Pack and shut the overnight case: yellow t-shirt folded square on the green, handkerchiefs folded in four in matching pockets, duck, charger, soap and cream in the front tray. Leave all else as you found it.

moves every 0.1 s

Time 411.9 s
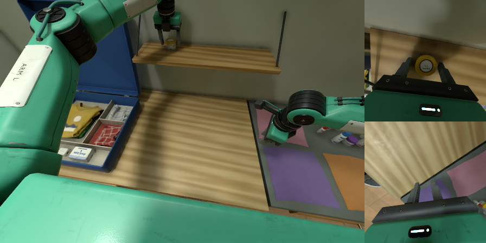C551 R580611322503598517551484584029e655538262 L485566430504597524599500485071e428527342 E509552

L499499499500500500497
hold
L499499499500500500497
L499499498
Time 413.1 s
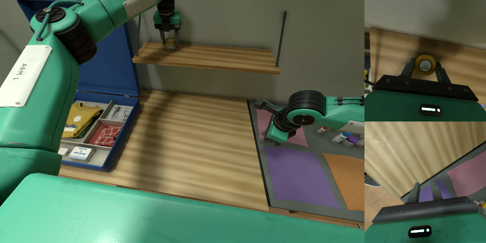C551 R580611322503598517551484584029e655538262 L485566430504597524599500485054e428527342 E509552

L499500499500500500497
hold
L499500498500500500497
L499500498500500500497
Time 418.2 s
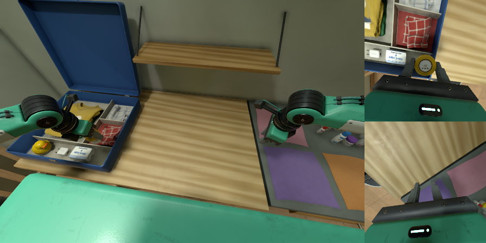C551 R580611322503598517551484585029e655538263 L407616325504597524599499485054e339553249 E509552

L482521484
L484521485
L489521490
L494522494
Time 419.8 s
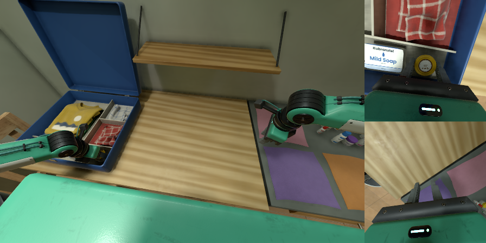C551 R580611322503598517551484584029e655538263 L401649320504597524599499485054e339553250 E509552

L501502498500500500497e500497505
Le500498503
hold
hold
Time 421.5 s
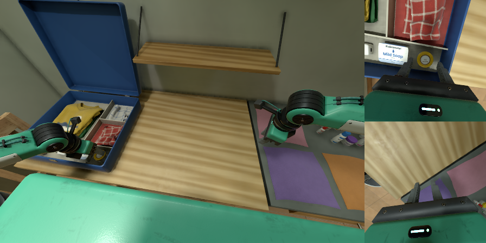C551 R580611323503598517551484584029e655538263 L401635320504597524599499485065e339551242 E509552

L497470506
L495470507e500503492
L495473507500502501500e500505495
L496477507500506502500
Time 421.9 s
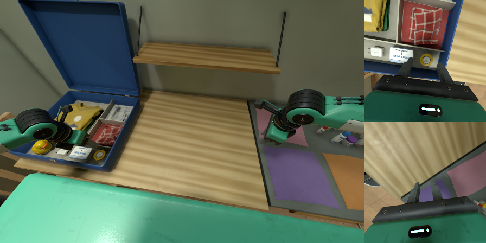C551 R580611323503598517551484585029e655538263 L399624322504597524599500484065e339552239 E509552

L496480508500510503500
L495483509500514503505
L494485509500516503500
L493485508500517504500
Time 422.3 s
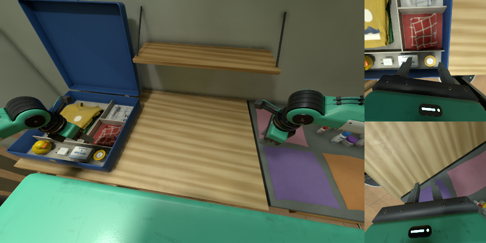C551 R580611323503598517551484584029e655538263 L396616327505597522592504462070e339552240 E509552

L493486509500516504500
L492487511501516504505
L492488513501516504500
L493489513500516504500
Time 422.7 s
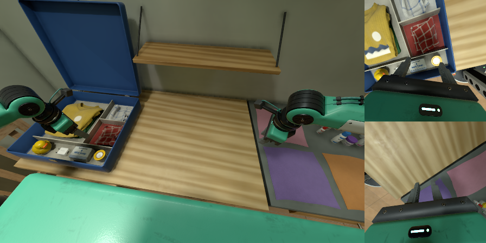C551 R580611323503598517551484584029e655538263 L393611332504597522580510441075e339552242 E509552

L493489513500517504500
L494490513500517504505
L494491513500516504500
L494491513500516504500
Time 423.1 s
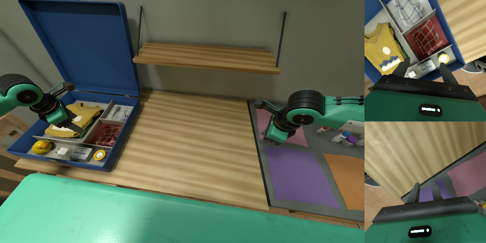C551 R580611322503598517551484584029e655538263 L390607338504598520562513423080e339552247 E509552

L495491514500516504500
L494491516500516504507
L494492517500516503500
L495492518501516503500
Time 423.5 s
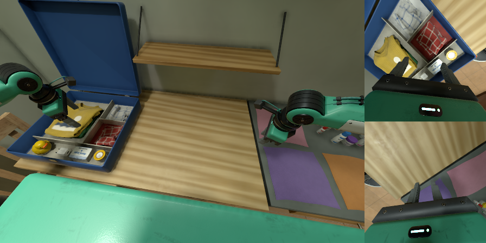C551 R580611322503598517551484584029e655538263 L387604346504598519540516410087e339551253 E509552

L495492519501516504500
L495493519500517504506
L495493519500517503500
L495494518500516503500
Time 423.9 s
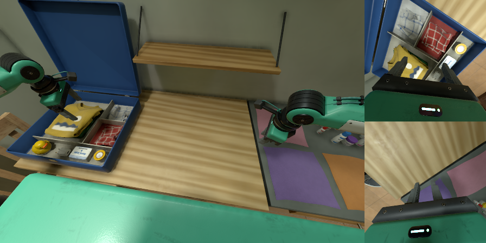C551 R580611322503598517551484584029e655538263 L385601354504598518516517403093e340550260 E509552

L495494517500516504500
L496494516500516504507
L497494514501516503500
L498495511501515503500
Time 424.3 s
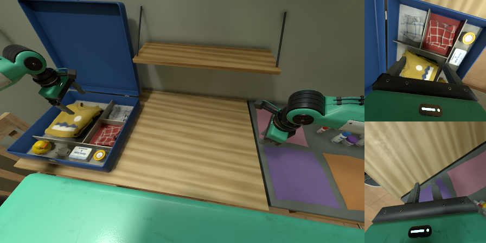C551 R580611322503598517551484584029e655538263 L383599361504598517491518402100e341550267 E509552

L499497505500509502500
L500498501500503501500
hold
hold
hold
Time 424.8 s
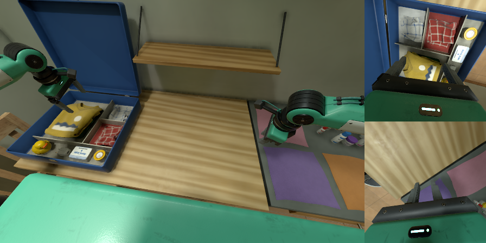C551 R580611322503598517551484584029e655538263 L383599362503598517485517403100e341550269 E509552

hold
L501499499
L502499499
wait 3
E503492
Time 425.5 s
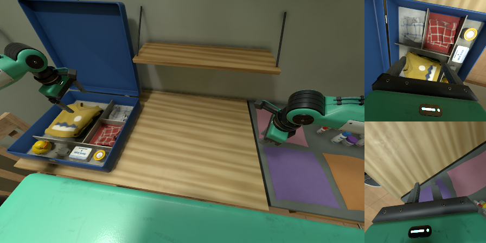C551 R580611322503598517551484584029e655538263 L383599362503598517485517403100e341550269 E509551

E511468
E523436
E533409
E537399
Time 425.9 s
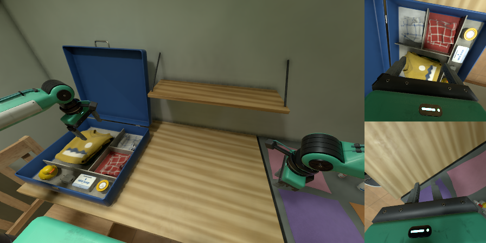C539 R587615312504598517557484580029e657542247 L393603367504598517478517404100e345554277 E513539

E533408
E523437
hold
hold
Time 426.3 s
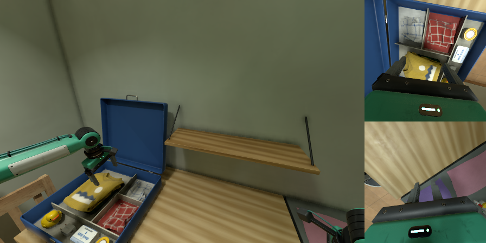C520 R596623298506598517566484573029e658550225 L410611375506598516467517407100e351562291 E520521

hold
hold
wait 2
L499483507504500499492
L498466515507500497483
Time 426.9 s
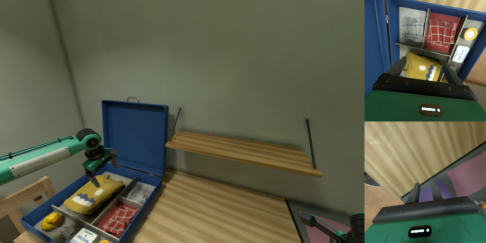C519 R596623297506598517566484573029e658550225 L411610375506598517467518407098e352562291 E520520

L499457519508500497500
L500454520508500497492
L499453521508500497500
L496451521509500497492
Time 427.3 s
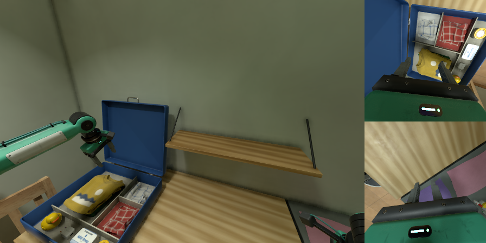C519 R596623297506598517566484573029e658550225 L410590385511595529468532411075e353560294 E520520

Re500500500 L497450521509500497500e506491511
L498450521509500497492
L500452522509500497500
L501456523508500498492
